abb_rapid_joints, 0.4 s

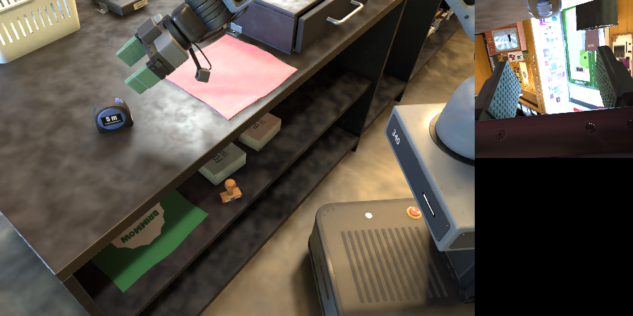R joints 19 40 87 92 30 66, 706 -121 899, 82 24 -51, -30 95 -3, 78. Torso joints 392. Camera 547 485 1322, -4 -66 -75, -100 7 -1
MoveAbsJ [18.7,40.3,87.1,91.9,29.6,66.0], vmax, fine, tool0;
g_MoveTo 78.0;
Set_torso [391.6];

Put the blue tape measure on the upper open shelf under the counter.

MoveAbsJ [18.1,42.9,85.0,94.7,28.9,65.3], vmax, fine, tool0;
